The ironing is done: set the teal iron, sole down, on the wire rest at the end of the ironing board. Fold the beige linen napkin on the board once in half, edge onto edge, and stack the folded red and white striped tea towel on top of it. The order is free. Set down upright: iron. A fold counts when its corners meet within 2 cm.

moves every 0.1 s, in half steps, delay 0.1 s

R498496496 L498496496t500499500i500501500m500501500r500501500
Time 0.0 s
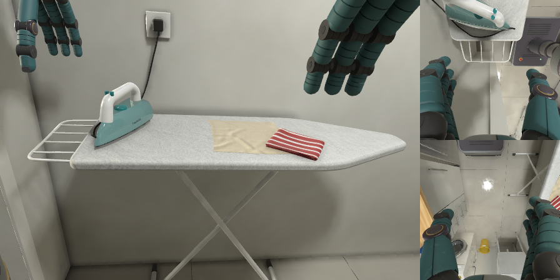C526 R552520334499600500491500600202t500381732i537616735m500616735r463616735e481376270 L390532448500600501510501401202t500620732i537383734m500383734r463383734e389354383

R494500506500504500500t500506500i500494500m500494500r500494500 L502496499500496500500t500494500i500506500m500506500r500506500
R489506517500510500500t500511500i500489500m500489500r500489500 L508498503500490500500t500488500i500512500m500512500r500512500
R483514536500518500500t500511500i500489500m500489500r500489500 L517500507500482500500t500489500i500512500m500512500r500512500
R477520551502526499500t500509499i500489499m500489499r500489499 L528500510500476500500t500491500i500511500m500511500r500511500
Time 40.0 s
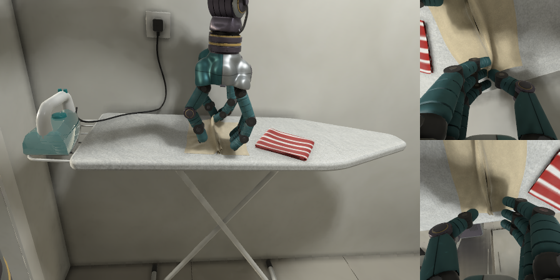C526 R509580432502600499600498495062t500453732i537544734m500544735r463544735e453436352 L510580487502600500404502529000t500509729i537492733m500482736r463492733e434419447

Rt500506500i500495500m500495500r500495500
Rt500506498i500497499m500497499r500497499
Rt500502500i500498500m500498500r500498500
Rt500504499i500498500m500498500r500498500
Rt500511497i500495499m500494499r500494499
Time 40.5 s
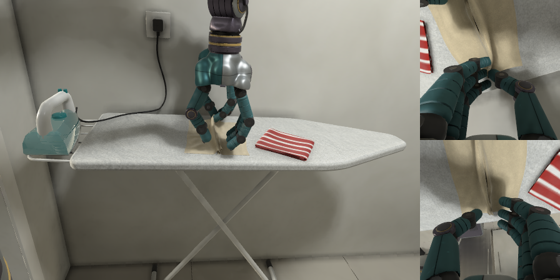C526 R509580432502600499600498495043t500464731i537535734m500534734r463535734e453436352 L510580487502600500404502529000t500509729i537492733m500482736r463492733e434419447

Rt500501500i500499500m500498500r500499500
Rt500502500i500498500m500498500r500498500
Rt500507498i500495499m500495499r500495499
R497500499t500499501i500501500m500500501r500500501
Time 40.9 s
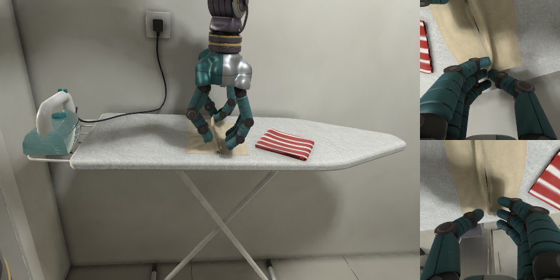C526 R509580432502600499600498495035t500468731i537532734m500531734r463532734e453436352 L510580487502600500404502529000t500509729i537492733m500482736r463492733e434419447

R496504502t500496502i500500501m500502501r500501501
R495508503m500503501r500502501
R495510503t500496501
R495516498
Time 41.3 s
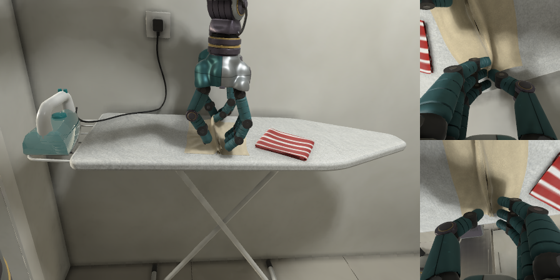C526 R509581433502600499600498495037t500467732i537532735m500531735r463531735e453438353 L510580487502600500404502529000t500509729i537492733m500482736r463492733e434419447

R498520496
R498520496
R499516498t500498500i500503500m500503500r500503500
R499508498t500496500i500504500m500504500r500504500
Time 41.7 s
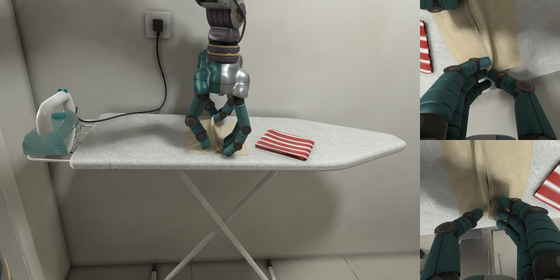C526 R509586433502600499600498495038t500465732i537532735m500532735r463532735e453441353 L510580487502600500404502529000t500509729i537492733m500482736r463492733e434419447

hold
Rt500496501
R498502496t500495501i500502500m500502500r500502500
R498502496t500491501i500504500m500504500r500504500
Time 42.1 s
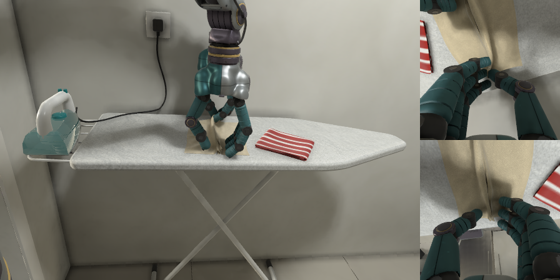C526 R509586433501600499600499495044t500464731i537535735m500535735r463535735e454442353 L510580487502600500404502529000t500509729i537492733m500482736r463492733e435419447

Rt500490501r500504500
Rt500490501
hold
R495502496t500493501
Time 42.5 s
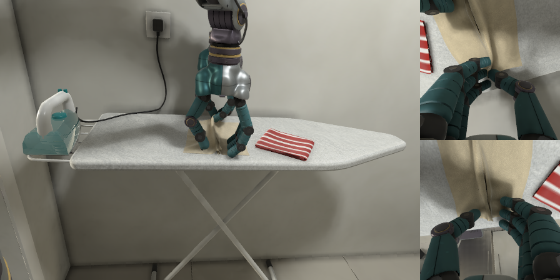C526 R510586434501600500600499495053t500458731i537539735m500539735r463539735e454442353 L510580487502600500404502529000t500509729i537492733m500482736r463492733e435419447

Rt500491501i500503500m500503500r500503500
Rt500490501i500504500m500504500r500504500
R495502496
hold
Rt500492501i500504500m500504500r500504500
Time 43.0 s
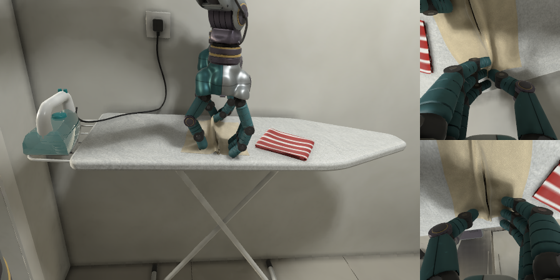C526 R510586434501600500600499495063t500452732i537543735m500543735r463543735e454442353 L510580487502600500404502529000t500509729i537492733m500482736r463492733e434419447

R496502497t500491501i500504500m500504500r500504500
Rt500491501
hold
R495502496t500492501i500504500m500504500r500504500
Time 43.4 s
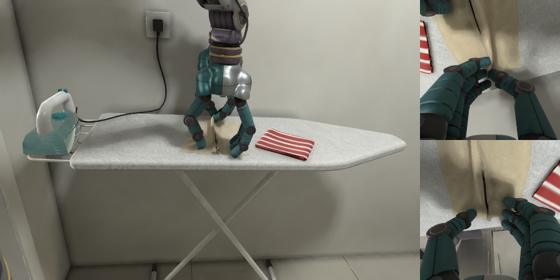C526 R510586434501600500600499495071t500447732i537547735m500546735r463547735e454443353 L510580487502600500404502529000t500509729i537492733m500482736r463492733e434419447

Rt500491501i500505500m500505500r500504500
R497502495
hold
Rt500492500i500504499m500504499r500504499
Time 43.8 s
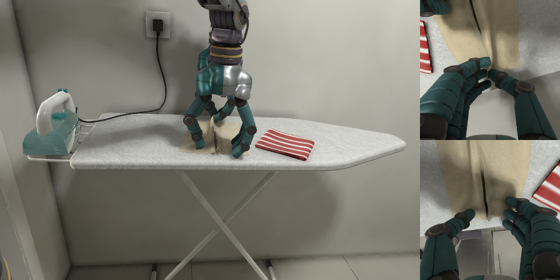C526 R510586434501600500600499495080t500443732i537551735m500551735r463550735e455443353 L510580487502600500404502529000t500509729i537492733m500482736r463492733e435419447

Rt500492500i500504500r500505500
R496502497i500503500r500504500
Rt500495500
Rt500493500i500505500m500505500r500505500
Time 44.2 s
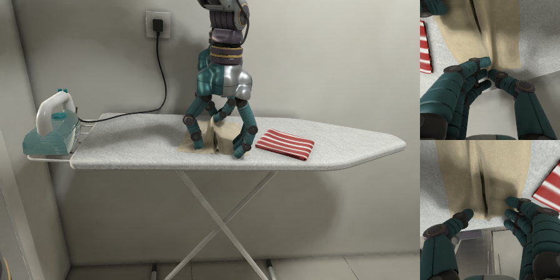C526 R510587434501600500600499495089t500438732i537554735m500554734r463555735e455443353 L510580487502600500404502529000t500509729i537492733m500482736r463492733e434419447

hold
Rt500493500i500505500m500505500r500505500
R498500496t500492500i500505500m500505500r500505500
hold
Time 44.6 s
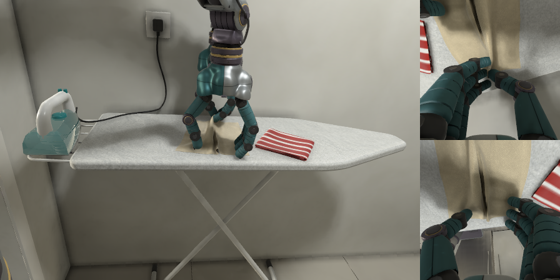C526 R510587434501600500600499495097t500434731i537559735m500559734r463559735e455443353 L510580487502600500404502529000t500509729i537492733m500482736r463492733e435419447

Rt500494501
Rt500496501
Rt500498501
Rt500499501
Rt500500501
Rt500501500
Rt500502500
hold
Rt500502500
R498492496t500503500
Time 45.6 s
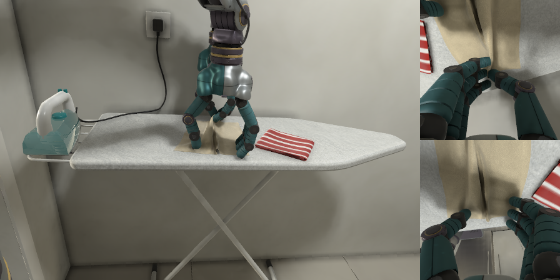C526 R510587434501600500600499495103t500431732i537562735m500562734r463562735e455443353 L510580487502600500404502529000t500509729i537492733m500482736r463492733e434419447

R498482496
R498474496t500503500
R496474497i500498500m500498501r500498500 L498494496
R496480497500500500500t500507500i500492500m500492501r500492500
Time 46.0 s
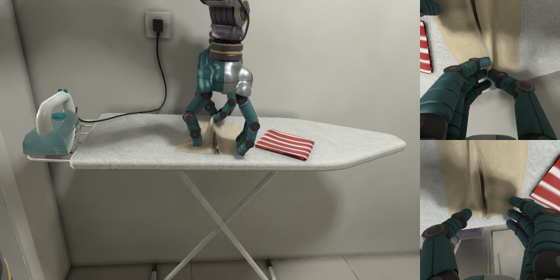C526 R511584434502600500600498495100t500434732i537562735m500562734r463562735e454441353 L510580487502600500404502529000t500509729i537492733m500482736r463492733e435419447

R496490497499500503500t500512500i500488500m500488500r500488500
R498496496500502504500t500512500i500488500m500488500r500488500
R496498497500502504500t500512500i500488500m500488500r500488500
Rt500512500i500488500m500488500r500488500
